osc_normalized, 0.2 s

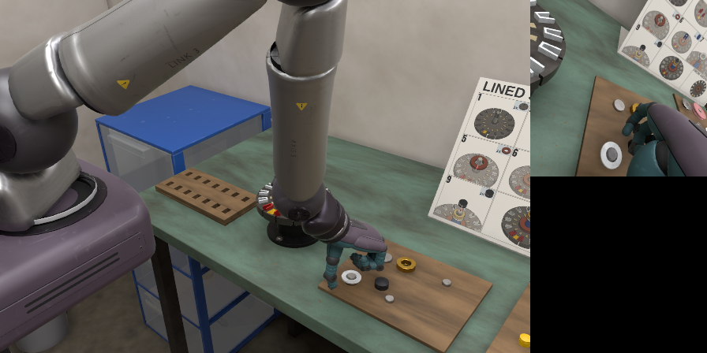R 444 -194 27, 0 0 -100, 94 -35 0, 41, tips 15 5 123, 16 79 109, 6 43 75, -10 40 66, -21 39 60. Base. Camera -128 -538 592, 64 60 -48, 66 -75 -6

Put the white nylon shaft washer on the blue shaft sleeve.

[-0.002, 0.001, -0.044, 0.000, 0.000, 0.000, 0.38, 0.007, 0.053, -0.074, 0.000, 0.000, 0.000, 0.000, 0.000, 0.000, 0.000, 0.000, 0.000, 0.000, 0.000, 0.000, 0.000, 0.000, 0.000]
